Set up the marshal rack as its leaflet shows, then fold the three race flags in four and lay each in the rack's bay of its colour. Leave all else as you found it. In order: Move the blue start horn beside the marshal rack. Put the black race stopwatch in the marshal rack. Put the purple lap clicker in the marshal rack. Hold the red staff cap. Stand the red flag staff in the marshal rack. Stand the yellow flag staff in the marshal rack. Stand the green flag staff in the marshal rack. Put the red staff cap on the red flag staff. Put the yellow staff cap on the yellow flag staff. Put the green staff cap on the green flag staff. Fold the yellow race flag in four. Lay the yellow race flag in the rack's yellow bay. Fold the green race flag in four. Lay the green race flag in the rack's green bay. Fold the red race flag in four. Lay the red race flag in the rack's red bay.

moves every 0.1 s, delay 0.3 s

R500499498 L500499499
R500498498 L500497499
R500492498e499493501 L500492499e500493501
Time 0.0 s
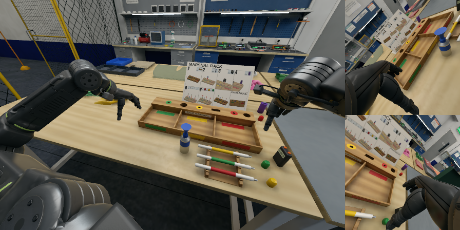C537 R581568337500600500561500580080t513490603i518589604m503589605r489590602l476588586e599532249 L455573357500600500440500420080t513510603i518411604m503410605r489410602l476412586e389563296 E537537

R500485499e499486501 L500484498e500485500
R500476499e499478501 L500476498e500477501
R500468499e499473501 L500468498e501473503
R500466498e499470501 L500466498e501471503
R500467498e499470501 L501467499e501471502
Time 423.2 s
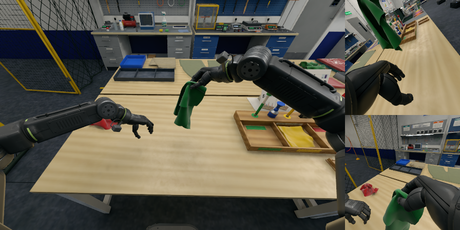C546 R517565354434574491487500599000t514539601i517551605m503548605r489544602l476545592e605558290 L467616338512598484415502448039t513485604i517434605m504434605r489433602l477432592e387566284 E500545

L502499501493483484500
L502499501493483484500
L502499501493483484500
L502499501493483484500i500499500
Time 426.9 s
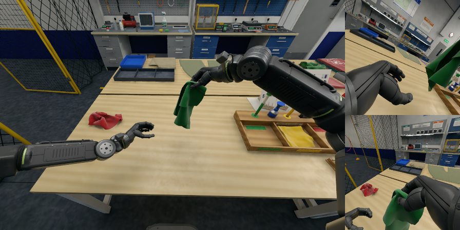C546 R517565354434574491487500599000t514539601i517551605m503548605r489544602l476545592e605558290 L474614342594531515516499401039t512487604i517434605m504435605r489434602l477432592e382567277 E500545

R500497498500512501500 L519513497503495490500e516522513
R499497497501513501500 L522516497503494489500e520527514
R499497497501514500500 L524516497503494488500e522529514
R499496497501514500500 L521514498502495489500
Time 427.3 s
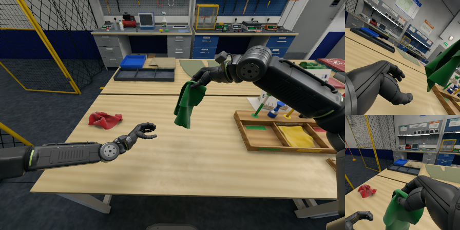C546 R517564354433574496495500600000t514539601i517551605m503548605r489544602l476545592e606558290 L478616342595525519519500402039t512487604i517434605m504435605r489434602l477432592e385572279 E500545

R499496498500514501500 L517510498502496491500
R499495498500514501500t501511495 L510506499501497495500
R499496497500514501500
R499495497500514501500
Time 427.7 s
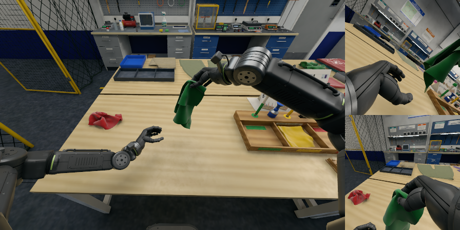C546 R517563354433574507510500600000t514539601i517550605m503548605r489544602l476545592e605557290 L485621342596512524525500403039t512487604i517434605m504435605r489434602l477432592e391580283 E500545

R498496497500514501500
R498496497500514500500
R498496498501514500500e493489507
R498496498501514500500t501511495e493485507
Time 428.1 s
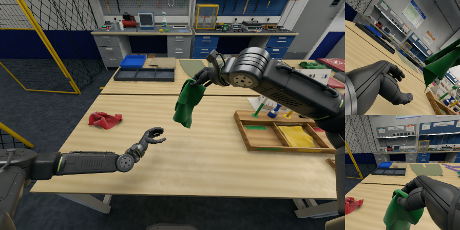C546 R516562354434573517525500597000t514539601i517551605m503548605r489544602l476545592e604556292 L486621342596510526526500403039t512487604i517434605m504435605r489434602l477432592e392582284 E500545

R499497498501514501500e494481505
R499497498500514501500e494479505
R499498498500514501500m500495498e491478506
R500497498500512500500
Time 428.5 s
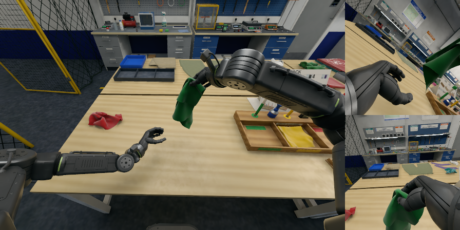C546 R516562354437572528540500592000t514540601i517551605m503548605r489544602l476545592e602553294 L486622342596510526526500403039t512487604i517434605m504435605r489434602l477432592e393582284 E500545

R500497498500509500500e493485504
R500498498500506500500i500488496
hold
Ri499488496
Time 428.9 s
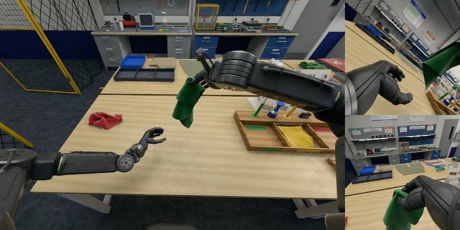C546 R516561354441572536552500585000t514540601i517551605m503547605r489544602l476545592e600547295 L486622342596510526526500403039t512487604i517434605m504435605r489434602l477432592e393582284 E500545

Rt501512495
R500499499
hold
Ri500488495m501495498r500499500l500499500
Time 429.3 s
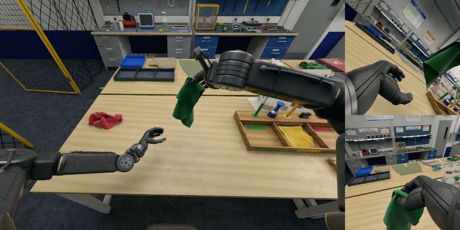C546 R516560354442572538554500584000t514539602i517550606m503547605r489544602l476545592e599545296 L486622342596510526526500403039t512487604i517434605m504435605r489434602l477432592e392582284 E500545

hold
Rt501512494
hold
hold
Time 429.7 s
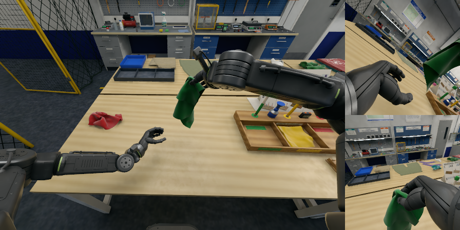C546 R516560354442572538554500584000t514540602i519550605m504547605r489543602l476545592e599545296 L486622342596510526526500403039t512487604i517434605m504435605r489434602l477432592e392582284 E500545

hold
hold
hold
hold
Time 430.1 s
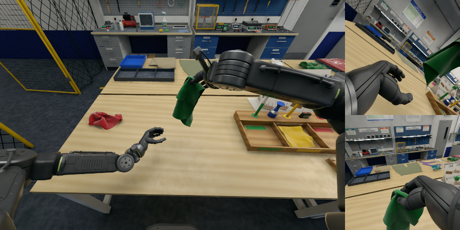C546 R516560354442572538554500584000t514540602i519550605m504547605r489543602l476544592e599545296 L486622342596510526526500403039t512487604i517434605m504435605r489434602l477432592e392582284 E500545

hold
hold
hold
hold
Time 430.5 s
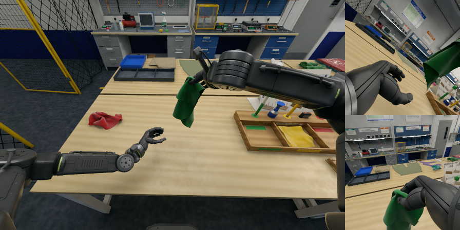C546 R516560354442572538554500584000t514540602i519550605m504547605r489543602l476544592e599545296 L486622342596510526526500403039t512487604i517434605m504435605r489434602l477432592e392582284 E500545

hold
hold
hold
hold
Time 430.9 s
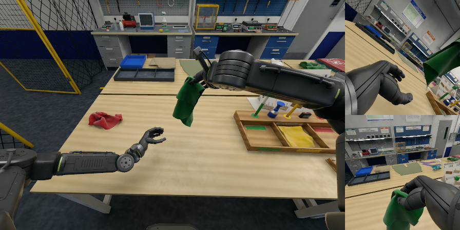C546 R516560354442572538554500584000t514540602i519550605m504547605r489543602l476544592e599545296 L486622342596510526526500403039t512487604i517434605m504435605r489434602l477432592e392582284 E500545

hold
hold
hold
hold
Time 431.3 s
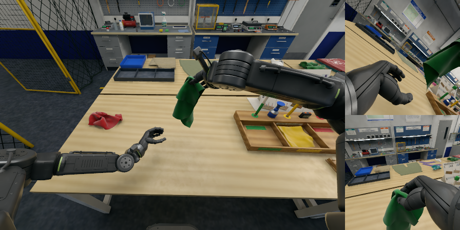C546 R516560354442572538554500584000t514540602i519550605m504547605r489543602l476544592e599545296 L486622342596510526526500403039t512487604i517434605m504435605r489434602l477432592e392582284 E500545

hold
hold
hold
hold
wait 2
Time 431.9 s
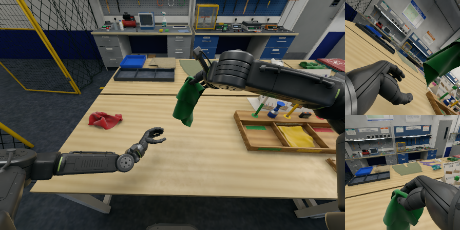C546 R516560354442572538554500584000t514540602i519550605m504547605r489543602l476544592e599545296 L486622342596510526526500403039t512487604i517434605m504435605r489434602l477432592e392582284 E500545

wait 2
L508497501500498500500
L516495504501496499500
L527492508501493499500
L534490510501491499500
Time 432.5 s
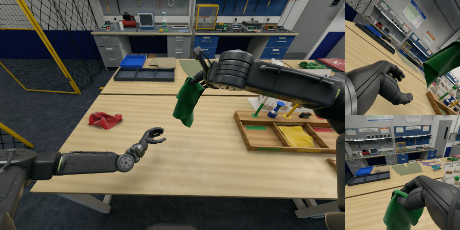C546 R516560354442572538554500584000t514540602i519550605m504547605r489543602l476544592e599545296 L486622342596510526526500404039t512487604i517434605m504435605r489434602l477432592e393582284 E500545

L537489511500489498500e534511523
L537489511500489498500
L535492510500490498500
L533494510501492499500
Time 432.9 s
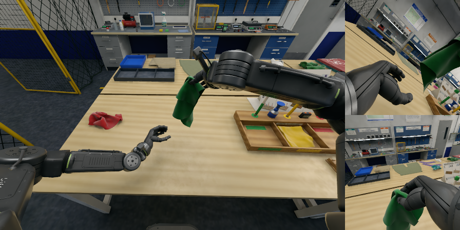C546 R516560354442572538554500584000t514540602i519550605m504547605r489543602l476544592e599545296 L494619345594509533533500406039t512487604i517434605m504435605r489434602l477432592e400585289 E500545

L530497509
L527498509
L524499509
L521499509
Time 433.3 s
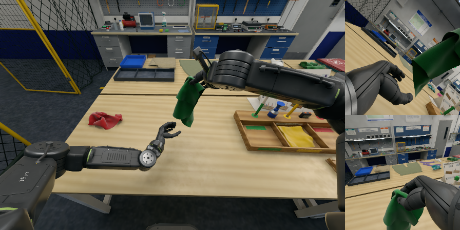C546 R516560354442572538554500584000t514540602i519550605m504547605r489543602l476544592e599545296 L505617349590507542543500409039t512487604i517434605m504435605r489434602l477432592e411589295 E500545

L520500509e521501509
L518501508e519500508
L514500506
L510499504
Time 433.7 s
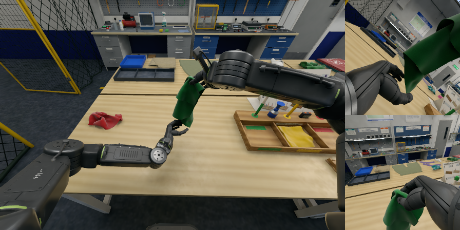C546 R516560354442572538554500584000t514540602i519550605m504547605r489543602l476544592e599545296 L514617352590507544544500410039t512487604i517434605m504435605r489434602l477432592e418591297 E500545

L505499502
L502499501
hold
hold
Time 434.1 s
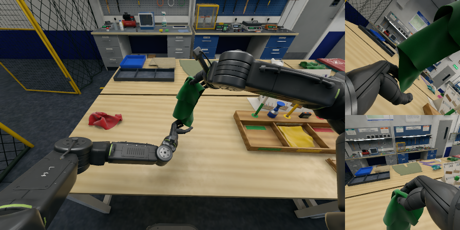C546 R516561354442572538554500584000t514540602i519550605m504547605r489543602l476544592e599545295 L517617354590507544544500410039t512487604i517434605m504435605r489434602l477432592e422591299 E500545

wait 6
L498499499
hold
hold
hold
hold
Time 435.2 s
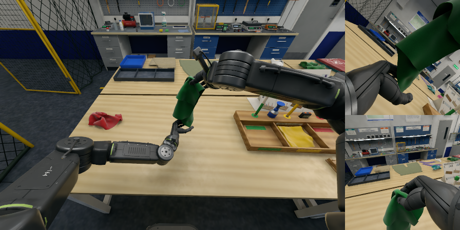C546 R516561354442572538554500584000t514540602i519550605m504547605r489543602l476544592e599545295 L518617355590507544544500410039t512487604i517434605m504435605r489434602l477432592e422591299 E500545

Lt500496500i500504500m500504500r500504500l500504500
Li500502500m500501500
Lt500499500m500502500r500502500l500501500
Lt500499500i500501500r500501500l500501500
Lt500495500i500503500m500502500r500501500
Lt500499500i501500500m499500500
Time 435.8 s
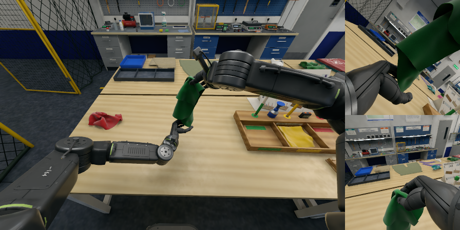C546 R516561354442572538554500584000t514540602i519550605m504547605r489543602l476544592e599545295 L517617355590507544544500410035t513484604i517436605m504437605r489437602l476435592e422591299 E500545

Lt500495500i500502500m500502500
Lt500502500i500501500m500501500
Lt500501500i500502500r500504500l500504500
Lt500496499i500502500m500501500
Lt500498500m500502500r500502500l501501500
Lm500501500r500501500l501501500
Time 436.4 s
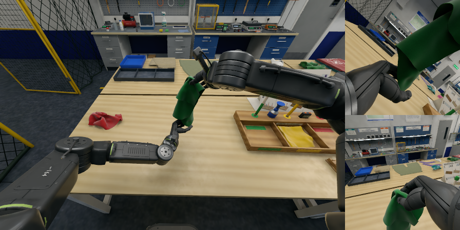C546 R516561354442572538554500584000t514540602i519550605m504547605r489543602l476544592e599545295 L517617355590507544544500410030t513481604i517439605m504439605r489438602l476436592e422591299 E500545

Lt500495500i500503500m500502500
Lt500501500i500499500m499500500l500501500
Lt500496499i500502500m500502500r500503500l500504500
Lt500499500m500502500r500502500l500502500
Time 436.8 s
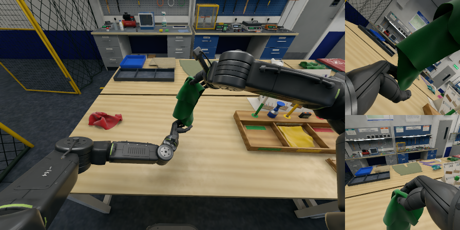C546 R516561354442572538554500584000t514540602i519550605m504547605r489543602l476544592e599545295 L517617355590507544544500410024t513478604i517442605m504441605r489442602l477440592e422591299 E500545

Lt500499500i500501500m501500500r500503500l500503500
Lt500496500i500502500m500501500
Lt500500501m500502500
Lt500499500i500501500m500501500
Lt500495499i500503500m500502500
Lt500499500i501500500m499500500
Lt500496499i500502500m500501500r500503500l500503500
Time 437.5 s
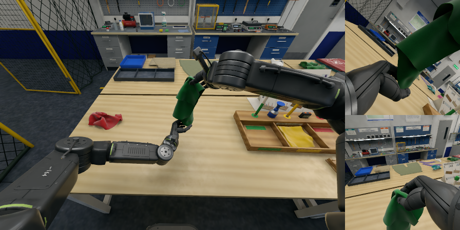C546 R516561354442572538554500584000t514540602i519550605m504547605r489543602l476544592e599545295 L517617355590507544544500410019t513475604i517444605m503443605r489445602l477443592e422591299 E500545

Lt500501501m500502500r500502500
Lt500501500i499500500m501500500r500502500
Lt500496499i500502499m500501499r500501500
Lt500500501i500503500m500504500
Lt500497500i500501500m500501500
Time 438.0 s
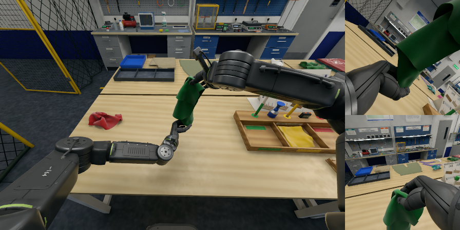C546 R516561354442572538554500584000t514540602i519550605m504547605r489543602l476544592e599545295 L517617355590507544544500410015t513473604i517445605m504445605r489447602l477446592e422591299 E500545

Lt501494499i500503500m500501500
Lt500501500i500499500
Lt500497499i500502500m500501500r500503500l500503500
Lt499502501i500500501r500502500
Li500503501m500504501r500502500
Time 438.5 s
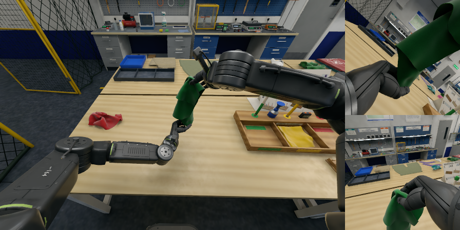C546 R516561354442572538554500584000t514540602i519550605m504547605r489543602l476544592e599545295 L517617355590507544544500410008t513468604i517448605m504446605r489448602l477446592e422591299 E500545

Lt500499500i500501500m500500501
Lt501493498i500504498m500502499
Lt500501500i500501500m500502500
Lt500501500i500501500m500501500r500502500l500501500
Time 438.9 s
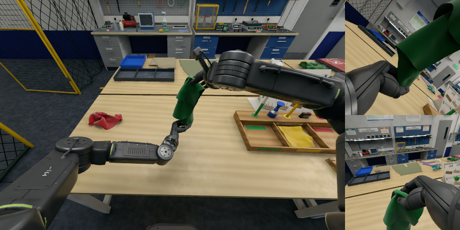C546 R516561354442572538554500584000t514540602i519550605m504547605r489543602l476544592e599545295 L517617355590507544544500410008t513470604i517450606m504449606r489450602l477449592e422591299 E500545

Lt500498500i500502500m500501500r500505500l500505500
Lt501491497i500505498m500502499
Lt501490497i500505498m500503499
Lt501492497i500504499r500502500
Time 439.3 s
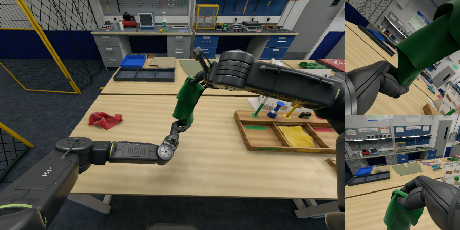C546 R516561354442572538554500584000t514540602i519550605m504547605r489543602l476544592e599545295 L517617355590507544544500410004t513468604i517452605m504450605r489452602l477450592e422591299 E500545

hold
Lm500502499l500501500
Li500505498r500501500
hold
Lm500502499
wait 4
R505508498501497501500e508502493 L496499499500503502500
R510518497501495502500e517506486 L491499498500506505500
R517531496502491504500 L484499497500510508500
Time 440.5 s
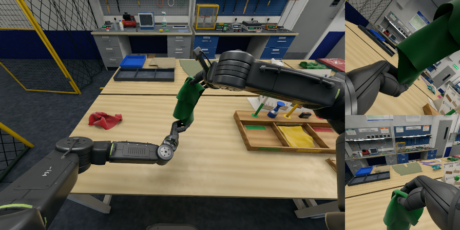C546 R516561354442572538554500584000t514540602i519550605m504547605r489543602l476544592e599545295 L517617355590507544544500410000t514464603i518453605m503452605r489457602l477455592e422591299 E500545

R520539495502489505500 L479498496500513511500
R521544496503487506500 L476498496500515512500
R520545497503486506500 L475498497500516513500
R519543499504485508500 L475497498500517513500
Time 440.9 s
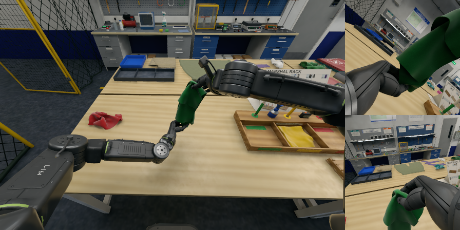C546 R520568353437569534548500588000t514540602i519550605m504547605r489543602l476544592e606549290 L514617354592513536536503407000t514464603i518453605m503452605r489457602l477455592e416586299 E500545

R519541501504485511500 L476497499501517513500
R517539502504486513500 L476496499501517513500
R512537503504487514500 L476496499501517513500
R497534500504490515500 L476496499500517514500
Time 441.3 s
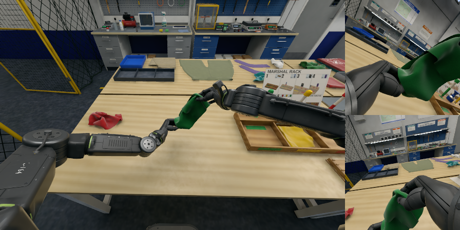C546 R525582353426562526533500594000t514540602i519550605m504547605r489543602l476544592e614558280 L506617353594527519518507402000t514464603i518453605m503452605r489457602l477455592e407578298 E500545

R481531497504493515500 L476497499500517514500
R471525496503495513500 L477497500500516514500
R471518497502497510500e486529510 L479496500500516513500
R479509498 L480496500500516513500
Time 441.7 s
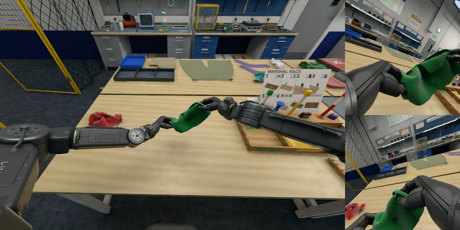C546 R526593354415549518521500598000t514540602i519550605m504547605r489543602l476544592e616566275 L499616352591540502499509400000t514464603i518453605m503452605r489457602l477455592e400570296 E500545

L482496500500516513500
L482496499500516514500
L483495499501517514500
L482495499501517513500
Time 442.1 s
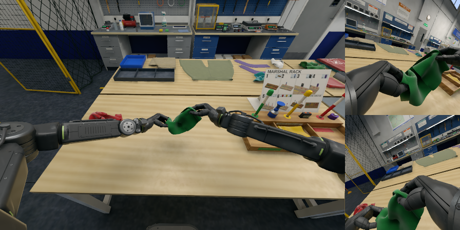C546 R519597353410541517518500598000t514540602i519550605m504547605r489543602l476544592e613573277 L493616352584553487480507402000t514464603i518453605m503452605r489457602l477455592e396568293 E500545

R500500499 L482495499500516513500
L482494499500513512500
L483491499501509512500
L483483500502503510500
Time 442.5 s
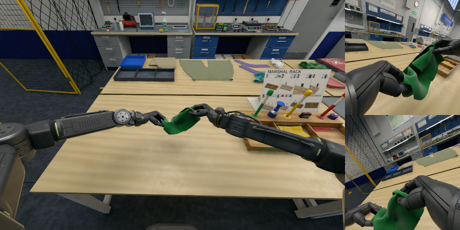C546 R518597353410541517519500598000t514540602i519550605m504547605r489543602l476544592e612573277 L486615352570566472460503408000t514464603i518453605m503452604r489457602l477455592e395568292 E500545

L482474500502497509500
L481460500502492508500
L482448501502490507500
L485440501503489507500
